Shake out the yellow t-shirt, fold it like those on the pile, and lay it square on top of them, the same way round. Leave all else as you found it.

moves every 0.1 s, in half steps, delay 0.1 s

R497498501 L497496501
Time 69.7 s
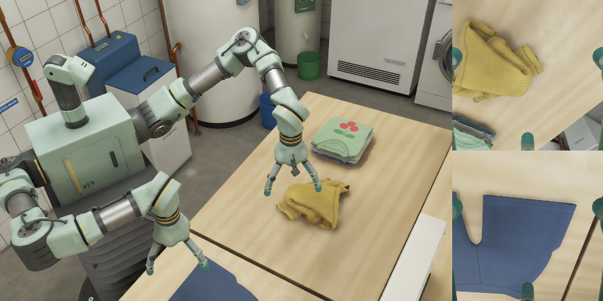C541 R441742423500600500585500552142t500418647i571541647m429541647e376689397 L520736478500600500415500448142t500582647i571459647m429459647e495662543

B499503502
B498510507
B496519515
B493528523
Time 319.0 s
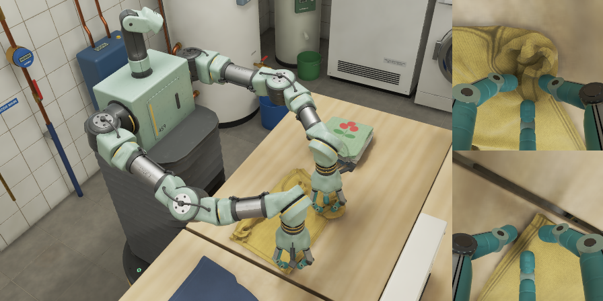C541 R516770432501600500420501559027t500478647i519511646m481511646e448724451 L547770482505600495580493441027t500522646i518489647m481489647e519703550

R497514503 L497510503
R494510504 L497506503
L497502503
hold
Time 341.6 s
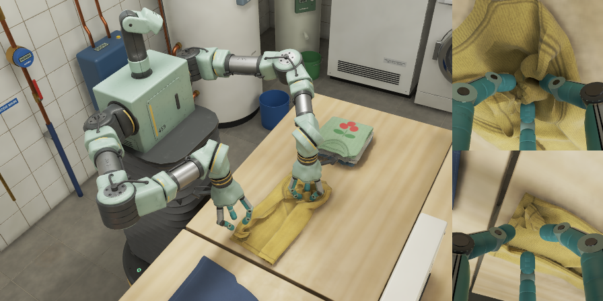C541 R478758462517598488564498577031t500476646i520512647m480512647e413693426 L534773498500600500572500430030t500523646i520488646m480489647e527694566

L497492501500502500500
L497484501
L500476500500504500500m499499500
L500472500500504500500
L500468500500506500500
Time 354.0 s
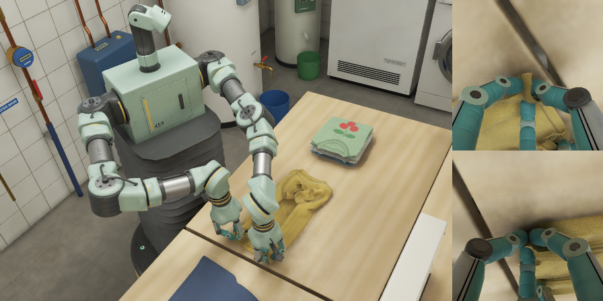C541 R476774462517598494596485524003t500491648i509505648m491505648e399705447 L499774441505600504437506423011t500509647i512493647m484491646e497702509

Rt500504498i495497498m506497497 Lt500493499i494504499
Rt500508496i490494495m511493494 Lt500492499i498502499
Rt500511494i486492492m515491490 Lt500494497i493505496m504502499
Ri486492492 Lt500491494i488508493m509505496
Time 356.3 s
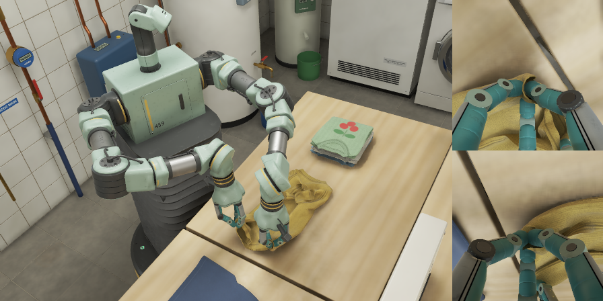C541 R478760464512598483597492524000t500493647i508504648m492504648e405692450 L502761444493600494437491423004t500505647i508492648m489493645e511693517

R511474515491500505500 L509472515495500507500
R508478512491500505500 L507476514496500505500
R506482511 L506480511496500505500
R501488507495500502500 L503486508
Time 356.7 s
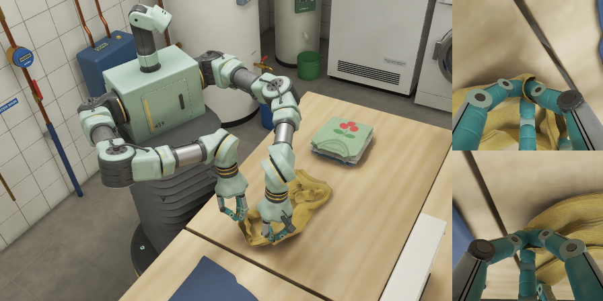C541 R480756466509597478597496524000t500493647i508504647m492504648e410687453 L504757446490599491437487423004t500505647i508492648m489493645e516690521

R500492504
hold
hold
hold
hold
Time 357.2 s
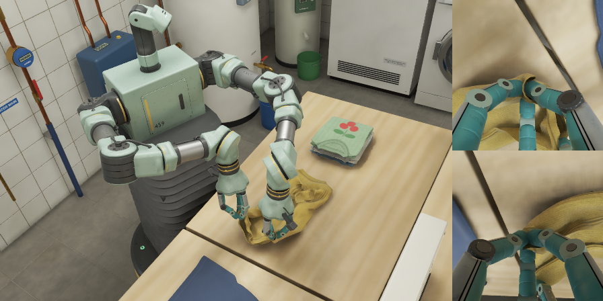C541 R480755467509597476597497525000t500493647i508504647m492504648e411685454 L504756446489599491437486423004t500505647i508492648m489493645e517689522

hold
L497498501
hold
L497498501
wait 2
R500492506 L501492507497500501500
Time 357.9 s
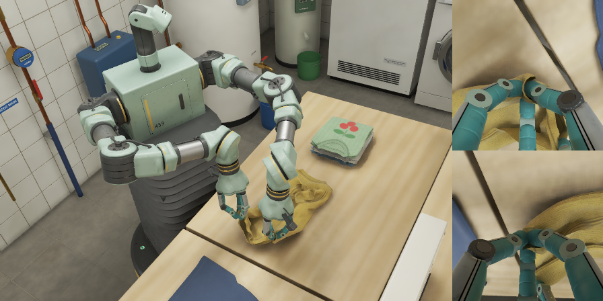C541 R480755467509597476597497525000t500493647i508504647m492504648e411685454 L504756446489599491437486423004t500505647i508492648m489493645e517689522

R503486510497500501500 L504486510497500503500
R505480515494498504500 L511480515494500504500
R508478516491498505500 L513476516493500506500
R511476520490500504500 L514474519491500507500
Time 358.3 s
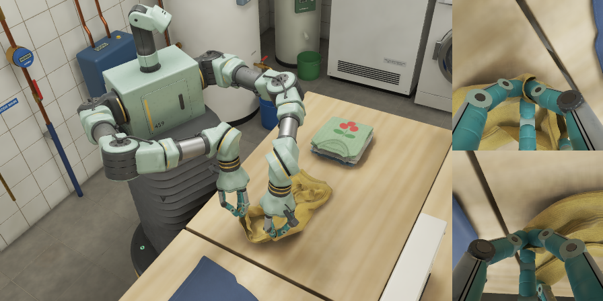C541 R481753468507596475597499525000t500493647i508504647m492504648e412683455 L505754447487598488438483424004t500505647i508492648m489493645e520688524

R512476522490500504500 L514474519491500507500
R512476522490500504500 L514474519491500507500
R513474521491498505500 L515472517491500507500
R512476518491500505500 L513472516493500508500
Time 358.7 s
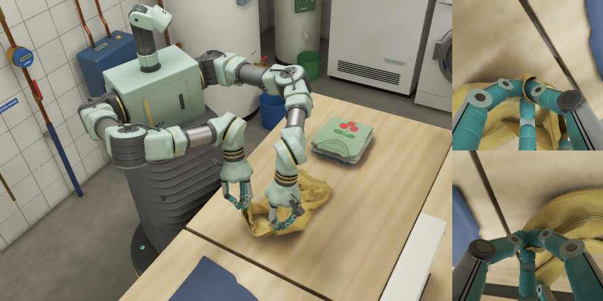C541 R483749472504595468597504525000t500493647i508503647m492504648e419677461 L508749450482597482439475425004t500505647i508492648m489493645e527687531

R510476517491500505500 L511474515493502508500
R508480516492500503500 L508478516493502506500
R505484513495498502500 L505482515494500504500
R503490508 L503486510
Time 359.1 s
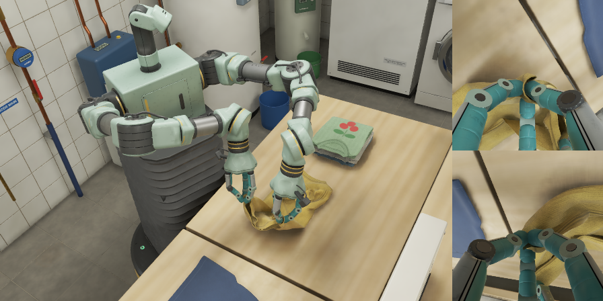C541 R485745474502593464596508525000t500493647i508503647m492504648e423673466 L510745453478595478439469427004t500505647i508492648m489493645e531686536

R498494504497500501500
hold
hold
hold
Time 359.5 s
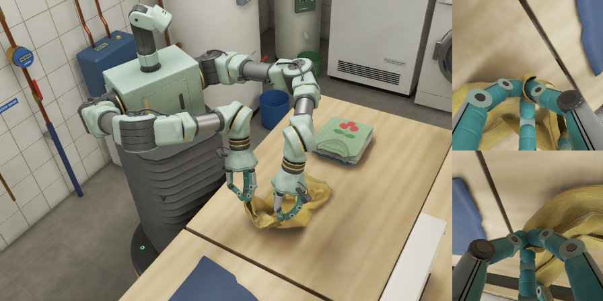C541 R486745475501593463596509525000t500493647i508503647m492504648e424672467 L511744453478595477440468427004t500505647i508492648m489493645e532686537

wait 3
L496498500
R496496500
hold
hold
R497498501
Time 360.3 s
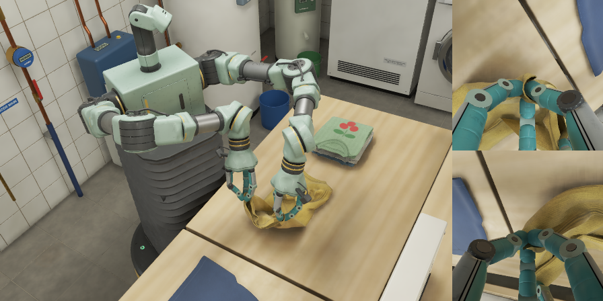C541 R485745475502593463596509525000t500493647i508503647m492504648e424672467 L510744453478595477440469427004t500505647i508492648m489493645e532686537

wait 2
B499503500
B495512500
B489525500
B484538500
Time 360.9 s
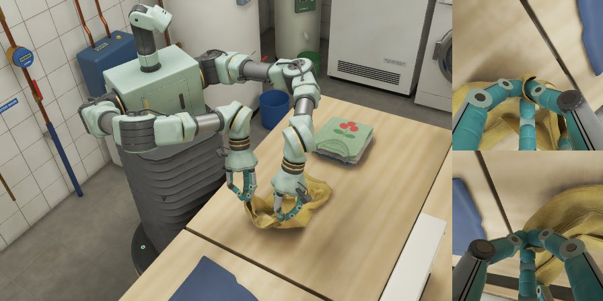C541 R486745475502593463596508525000t500493647i508503647m492504649e425672468 L511745454478595478440469427004t500505647i508492648m489493645e533686538

B480548500
B478554501
B477557501
B477555501
